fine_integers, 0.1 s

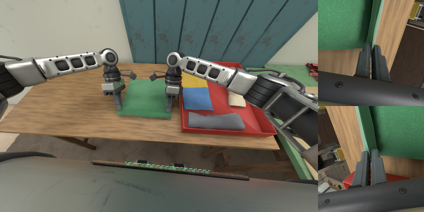R 359 -15 850, -54 6 -84, 84 4 -54, 4. L 354 212 850, -54 -11 -83, -84 1 54, 4. Base. Head 5 58. Camera 109 6 1272, 53 5 -85, 9 -100 0
35923,-1478,85038,-18532,-18978,4834,428,35350,21220,84991,18757,-18283,-4403,434,0,0,0,882,10108

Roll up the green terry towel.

37704,-1471,84273,-17842,-18339,5885,469,37078,21257,84249,18107,-17619,-5323,480,-10,1,-2,877,10109
